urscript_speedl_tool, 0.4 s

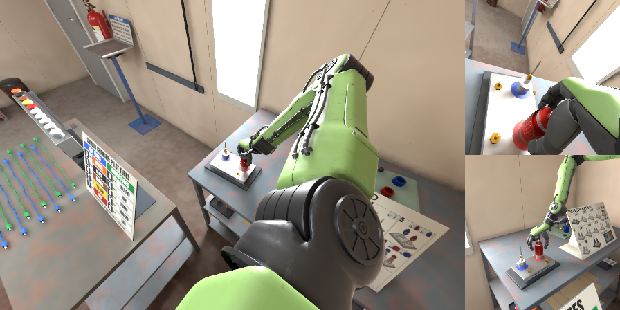R 58 647 523, 0 100 -1, -38 0 92, 55, tips 15 12 124, 24 81 125, 6 82 125, -10 40 65. Base. Head -52 50. Camera 1586, 0 77 64, 100 0 0

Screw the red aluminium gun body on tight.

speedl(in_tool([0.000, 0.000, 0.005, 0.01, 0.00, -0.66]), a=5)
rq_move(110)
set_thumb([0.000, 0.000, 0.000])
set_index([0.000, 0.000, 0.000])
set_middle([0.000, 0.000, 0.000])
set_ring([0.000, 0.000, 0.000])
set_base([0.000, 0.000, 0.000])
set_head([0.00, 0.00])
